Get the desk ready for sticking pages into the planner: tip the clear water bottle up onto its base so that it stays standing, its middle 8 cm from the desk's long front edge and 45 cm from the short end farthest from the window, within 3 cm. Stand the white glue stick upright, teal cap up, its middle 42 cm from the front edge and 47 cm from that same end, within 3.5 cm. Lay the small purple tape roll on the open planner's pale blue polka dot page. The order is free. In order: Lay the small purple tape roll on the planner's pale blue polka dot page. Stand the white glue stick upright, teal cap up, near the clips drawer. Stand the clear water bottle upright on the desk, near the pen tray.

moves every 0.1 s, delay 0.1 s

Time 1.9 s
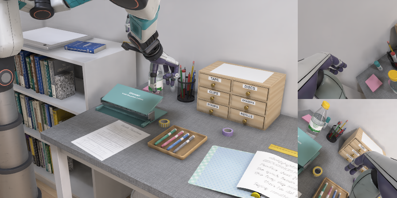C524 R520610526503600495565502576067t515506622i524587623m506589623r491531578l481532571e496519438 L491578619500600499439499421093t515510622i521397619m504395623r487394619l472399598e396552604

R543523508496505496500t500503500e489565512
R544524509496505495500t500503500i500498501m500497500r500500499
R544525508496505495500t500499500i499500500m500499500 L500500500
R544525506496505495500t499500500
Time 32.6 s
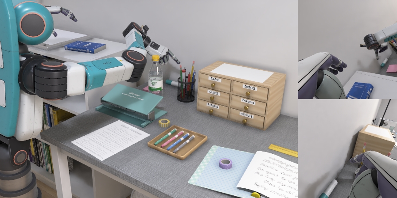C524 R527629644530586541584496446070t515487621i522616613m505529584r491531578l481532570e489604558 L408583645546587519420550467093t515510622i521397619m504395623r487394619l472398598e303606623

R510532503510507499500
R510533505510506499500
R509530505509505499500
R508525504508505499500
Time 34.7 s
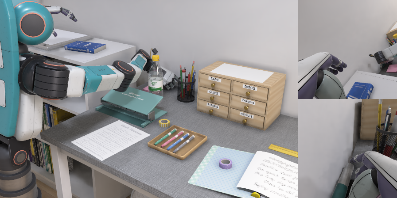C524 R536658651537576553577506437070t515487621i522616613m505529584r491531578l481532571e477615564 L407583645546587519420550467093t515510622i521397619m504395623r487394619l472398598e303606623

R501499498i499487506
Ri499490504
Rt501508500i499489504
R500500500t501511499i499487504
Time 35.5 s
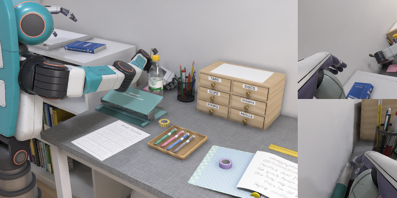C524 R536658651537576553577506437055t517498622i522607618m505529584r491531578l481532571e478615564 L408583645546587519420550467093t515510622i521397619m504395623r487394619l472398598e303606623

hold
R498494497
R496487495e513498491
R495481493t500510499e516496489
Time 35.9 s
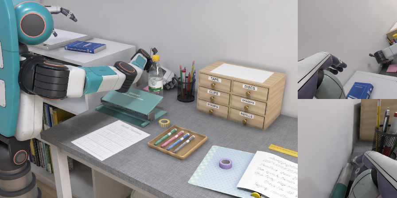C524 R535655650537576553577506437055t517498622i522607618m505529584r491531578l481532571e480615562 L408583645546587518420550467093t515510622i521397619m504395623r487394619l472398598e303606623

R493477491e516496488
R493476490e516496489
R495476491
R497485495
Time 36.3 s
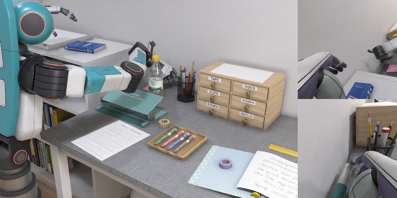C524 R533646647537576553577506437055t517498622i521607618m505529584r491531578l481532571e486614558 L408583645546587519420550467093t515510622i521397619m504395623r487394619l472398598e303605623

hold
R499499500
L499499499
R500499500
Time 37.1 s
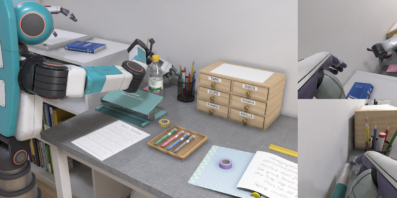C524 R533644646537576553577506437055t516498621i521607618m505529584r491531578l481532571e488613557 L408583645546587518420550467093t515510622i521397619m504395623r487394619l472398598e303606623

R496478500
R493463500501499500500
R492454498502495500500
R494450491502491499500e520484484
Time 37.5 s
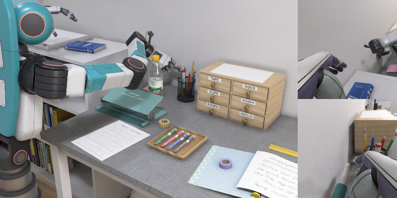C524 R530630646535576555579507439055t516498621i521607618m505529584r491531578l481532571e490608556 L407583645546587518420550467093t515510622i521397619m504395623r487394619l472398598e303606623

R496449483503489499500e527485475
R499450476504487499500e530488467
R503454469504485499500
R507458462503484499500
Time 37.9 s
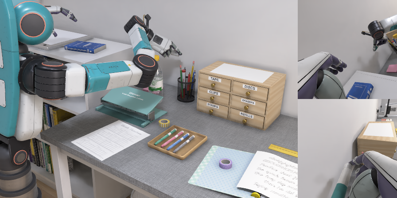C524 R529611638527572564588508453055t516498621i521607618m505529583r491531578l481532571e499603547 L407583645546587518420550467093t515510622i521397619m504395623r487394619l472398598e303606623

R510465457503485498500
R512472454502486498500
R513478451500487499500e521496444
R514484449499489499500e517495443
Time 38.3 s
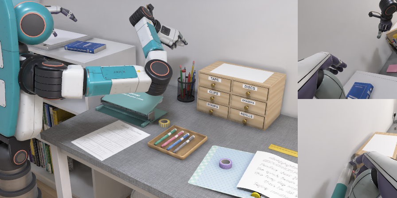C524 R534595617513570571597506476055t516498621i521607618m505529583r491531578l481532571e514601519 L408583645546587518420550467093t515510622i521397619m504395623r487394619l472398598e303606623

R516490448498491499500e512497443
R516496448496494500500
R515501448494496500500
R515507449492499501500
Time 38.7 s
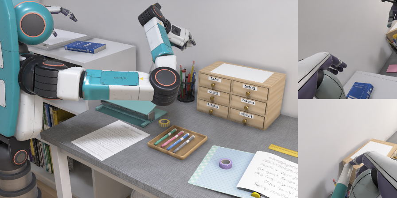C524 R540593594506573568599504486055t516498621i521607618m505529583r491531578l481532571e517600495 L407583645546587518420550467093t515510622i521397619m504395623r487394619l472398598e303606623

R516513452491501502500
R516519455490503502500t501510499
R516523458489505502500
R515528462488507503500
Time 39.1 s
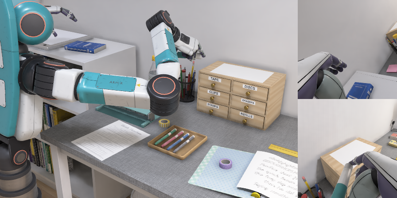C524 R548602573507582556598504481055t517498621i521607618m505529583r491531578l481532571e516600479 L408583645546587518420550467093t515510622i521397619m504395623r487394619l472398598e303606623

R514534465488507504500e495498478
R514538468489507504500e495499480
R512542472490507503500e495502484
R511546476492506502500
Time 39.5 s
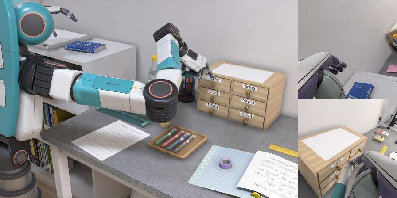C524 R553619559507591541595506470055t517498621i521607618m505529583r491531578l481532571e514600470 L408583645546587518420550467093t515510622i521397619m504395623r487394619l472398598e303606623

R510548479496503501500t500510499
R508550482
R505549487
R503546492
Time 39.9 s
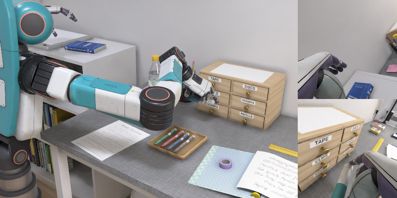C524 R557641551507593537594506467055t517498621i521607618m505529583r491531578l481532571e510602461 L408583645546587519420550467093t515510622i521397619m504395623r487394619l472398598e303605622

R501539495
R500531498i500486504
R500522499t499510499
R500514499t499510500
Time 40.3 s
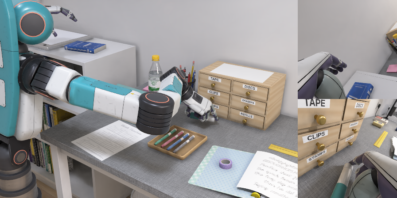C524 R558655550507592537594506467055t517498621i522607618m505529583r491531578l481532571e510604460 L407583645546587519420550467093t515510622i521397619m504395623r487394619l472398598e303605622

R500506499
Rt500510500
hold
Rt501510499
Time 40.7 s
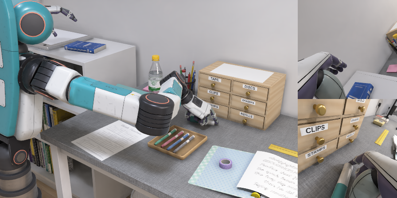C524 R558657550508592537594505467055t516498621i522607618m505529583r491531578l481532571e510605460 L407583645546587519420550467093t515510622i521397619m504395623r487394619l472398598e303605622

Rt500495500i501505498
Rt499488499i501510495
Rt498481497
Rt498487498i501508496
Rt500499500i500501499
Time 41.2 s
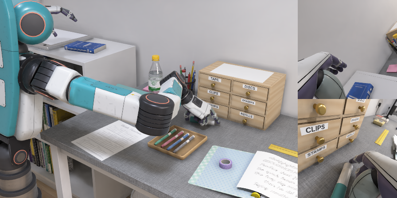C524 R558657550508592537594506467069t515487620i523615614m505529583r491531578l481532571e510605460 L408583645546587519420550467093t515510622i521397619m504395623r487394619l472398598e303605622

Rt501506502i499498501
Ri499496502
hold
hold
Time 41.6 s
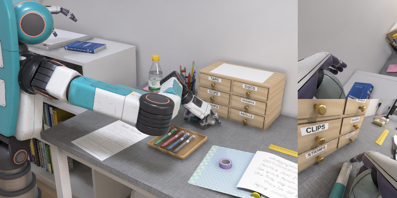C524 R558657550507592537594506467070t515487621i523615614m505529583r491531578l481532571e510605460 L408583645546587519420550467093t515510622i521397619m504395623r487394619l472398598e303605622

hold
R500500500 L500500500
R500500501
R500499501 L499499500
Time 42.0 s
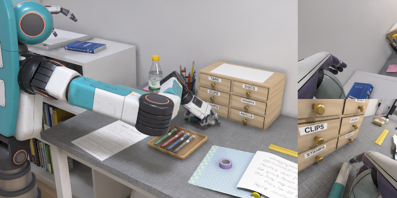C524 R558657549507592537594506467068t515488621i523613615m505529583r491531578l481532571e509605460 L408583645546587518420550467093t515510622i521397619m504395623r487394619l472398598e303605622

hold
R499494499
R498484497
R497475495499499500500
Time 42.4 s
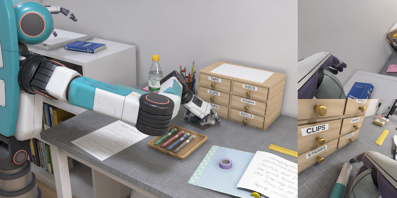C524 R558656550507592537594506467068t515488621i523613615m505529583r491531578l481532571e510605460 L407583645546587519420550467093t515510622i521397619m504395623r487394619l472398598e303605622

R497473495498496499500
R497476497496492497500 L500500500
R497484498493487496500
R497489500492484496500
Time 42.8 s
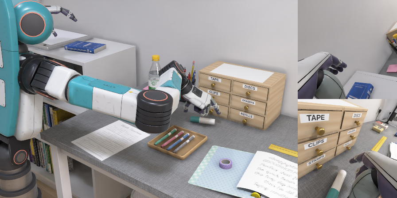C524 R556646548507594535596502473068t515488621i523613615m505529583r491531578l481532571e509601458 L408583645546587519420550467093t515510622i521397619m504395623r487394619l472398598e303605622

R498492501492484496500
R497493501492484495500
R497494502492484495500
R497494502492484495500
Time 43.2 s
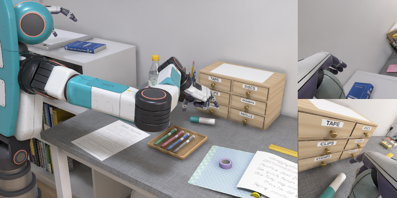C524 R555642548507597523600493501068t515488621i523613615m505529583r491531578l481532571e508599456 L408583645546587519420550467093t515510622i521397619m504395623r487394619l472398598e303605622

R497495501492484496500
R497495501492485496500
R497496501492485495500
R497497501492484495500
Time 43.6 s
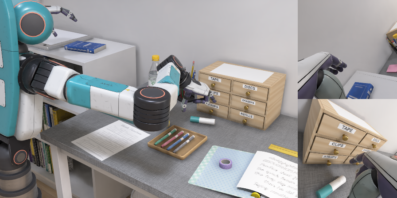C524 R554640549509599514597488523068t515488621i523613615m505529583r491531578l481532571e508598455 L408583645546587519420550467093t515510622i521397619m504395623r487394619l472398598e303605622

R497498502492484495500
R497498502492484495500
R497499501492484496500
R497499501492484496500
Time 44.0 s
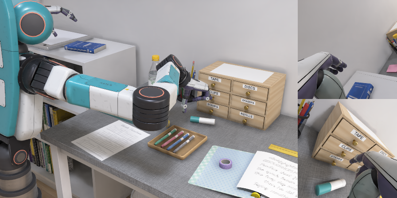C524 R553639549515599504587485547068t515488621i523613615m505529583r491531578l481532571e507597453 L408583645546587519420550467093t515510622i521397619m504395623r487394619l472398598e303605622

R497499501492484495500
R497500501492484495500
R497501501492484496500
R497502501492485496500
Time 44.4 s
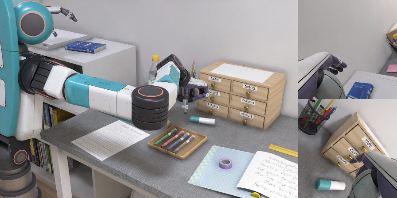C524 R552639550523597495569488571068t515488621i523613615m505529583r491531578l481532571e507596452 L408583645546587519420550467093t515510622i521397619m504395623r487394619l472398598e303605623

R497502501492485495500 L500499499
R497503501492484495500
R498505501492484496500 L500500500
R498506500492484496500 L500500500
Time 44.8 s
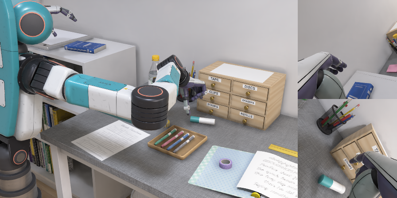C524 R551640551531595490552492585068t515488621i523613615m505529583r491531578l481532571e506596452 L407583645546587519420550467093t515510622i521397619m504395623r487394619l472398598e303606623

R498508500492484495500
R499508500493488496500
R499504500497494498500
hold
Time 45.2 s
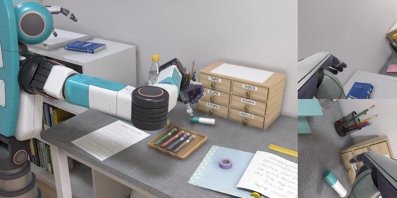C524 R550643551539591486531501595068t515488621i523613615m505529583r491531578l481532571e507596452 L408583645546587518420550467093t515510622i521397619m504395623r487394619l472398598e303606623

R499499500
hold
Rt500509501i501487506m500525530
Rt500506501i501490505m501566541
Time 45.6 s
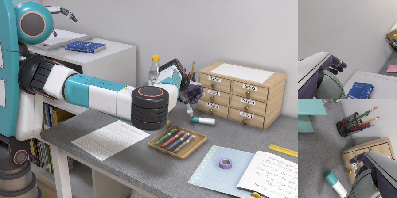C524 R550643551540591487530501595067t515489622i523611616m505531590r491531578l481532571e506596452 L408583645546587519420550467093t515510622i521397619m504395623r487394619l472398598e303605622

Rt500501500m501568534
hold
Rm500521500
Rm500511499
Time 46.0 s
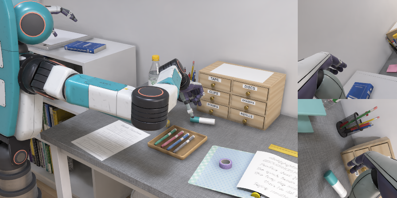C524 R550643551540591487530501595093t515491622i524603619m506597624r491531578l481532571e506596452 L408583645546587519420550467093t515510622i521397619m504395623r487394619l472398598e303605622

hold
Rm500504499
hold
R503503503t500505501i500497501m500497500
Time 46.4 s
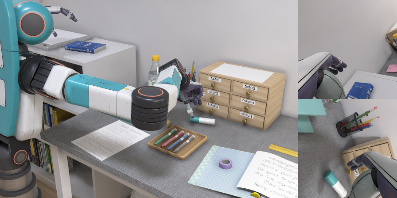C524 R550643551540591487530501595093t515491622i524603619m506605623r491531578l481532571e506596452 L408583645546587519420550467093t515510622i521397619m504395623r487394619l472398598e303605622

R510510509499499500500t500508500i500494502m500493500
R513517511499498500500t500511500i500491502m500490500e507508514
R511524507t500511500i500490503m500489500e504506508
R507523501t500511500i500491502m500489500
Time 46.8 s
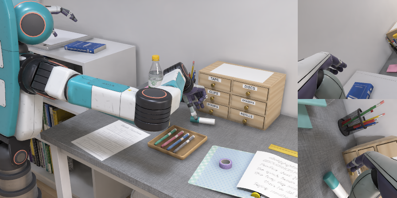C524 R554649554540591487528502596082t515500622i524596621m506597623r491531578l481532571e508599456 L408584645546587519420550467093t515510622i521397619m504395623r487394619l472398598e303605622

R504521498t500511500i500493501m500489500
R503514499t500510500i500492501m500489500
Ri500491500m500489500
Rt500505500i500489500m500495500
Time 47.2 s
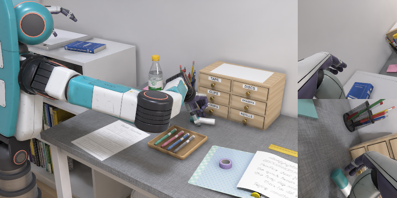C524 R556657554540591487528501596058t515512622i524586623m506584623r491531578l481532571e509601457 L408583645546587519420550467093t515510622i521397619m504395623r487394619l472398598e303606623

Rt500504500i500496500m500495500
Rt500504500i500496500
Rt500499500i500497500m500496499l501500500
Rt501514497i499488499m500489497r500499497l501499498
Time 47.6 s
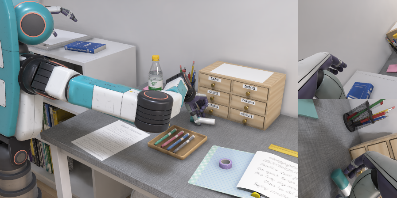C524 R556657554540591487528501596046t515517622i523579623m506577623r491531578l482532570e509601457 L408584645546587518420550467093t515510622i521397619m504395623r487394619l472398598e303606623

Rt503530490i499479497m500481494r500499496l502499496
R500500500t503534488i498479496m499480494r500499496 L500499500
R500500501t503530487i498480495m499481494r500499496l502500496
Rt503529485i498479493m499482493r500499496l502499496
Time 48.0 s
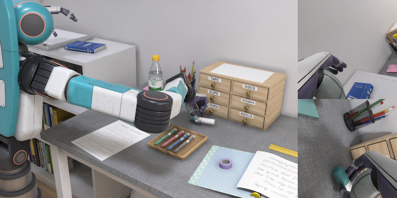C524 R556657554540591487528501596018t517533618i523567622m506565620r491530575l483531567e509601457 L408583645546587519420550467093t515510622i521397619m504395623r487394619l472398598e303606623

Rt504532484i498476493m500480492r500499496
Rt504534481i498476492m500479491r500499496l501499496 L500500500
Rr500499496l501499496
R499499499t503535480r500499496l500500497
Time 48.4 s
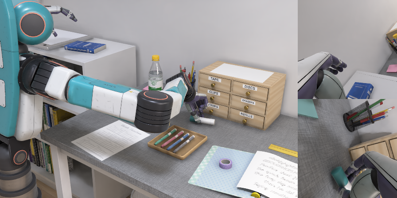C524 R556656554540591487528501596017t517531620i523564622m509563621r492529571l484530561e509601457 L408583645546587519420550467093t515510622i521397619m504395623r487394619l472398598e303606623

R499493499t503534481i497479493m496480491r500499496l500500498
R500485499t503533482i497480494m496481491r500499496
R500477500t503531484i498482495m495482492r500500496l500501499
R500473501t503528486i498485495m494484493l500501499
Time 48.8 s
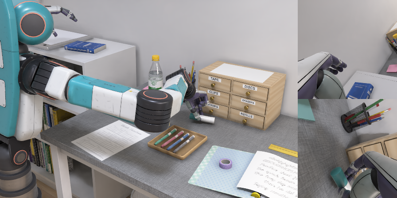C524 R556651554540591487528501596017t517531620i523563623m510563621r492528567l483530558e509600457 L408583645546587519420550467093t515510622i521397619m504395623r487394619l472398598e303606623

R500471500t502522491i499488497m495487495r500500497l500501499
R500474500t501516494i499491498m498491497r500500497
R499485500t501513495i500492498m500494498
R499495500r500501498
